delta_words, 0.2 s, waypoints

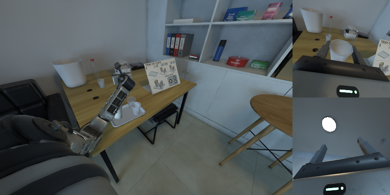R 362 -364 -316, 15 -97 17, 37 -10 -92, 97. L -184 251 625, -44 13 89, 90 0 44, 65. Base. Head 38 35. Camera 534, 0 57 82, 100 0 0

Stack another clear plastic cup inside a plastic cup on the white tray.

R near 1 L right 41 down 10 near 24 ccw 2 B500500500
